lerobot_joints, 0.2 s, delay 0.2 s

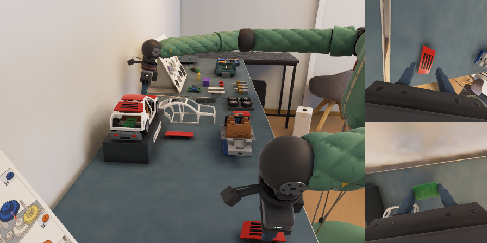R joints 88 9 -90 59 -98 79 -147, 1007 94 919, 20 6 -98, 31 -95 0, 56. L joints 75 112 -86 103 121 -79 -2, 414 783 917, 10 -45 -89, 19 -87 46, 52. Torso joints 607. Camera 418 1312 1336, 29 -88 -38, -95 -32 1
{"right_j1.pos": 88.1, "right_j2.pos": 8.5, "right_j3.pos": -89.5, "right_j4.pos": 58.8, "right_j5.pos": -98.3, "right_j6.pos": 78.6, "right_j7.pos": -146.8, "right_grip.pos": 51, "left_j1.pos": 75.3, "left_j2.pos": 112.1, "left_j3.pos": -86.1, "left_j4.pos": 103.3, "left_j5.pos": 120.6, "left_j6.pos": -78.5, "left_j7.pos": -2.0, "left_grip.pos": 47, "t1.pos": 606.5}

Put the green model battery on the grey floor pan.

{"right_j1.pos": 91.1, "right_j2.pos": 12.0, "right_j3.pos": -88.5, "right_j4.pos": 69.4, "right_j5.pos": -97.2, "right_j6.pos": 82.3, "right_j7.pos": -140.0, "right_grip.pos": 41, "left_j1.pos": 75.3, "left_j2.pos": 112.1, "left_j3.pos": -86.1, "left_j4.pos": 103.3, "left_j5.pos": 120.6, "left_j6.pos": -78.5, "left_j7.pos": -2.0, "left_grip.pos": 47, "t1.pos": 606.5}
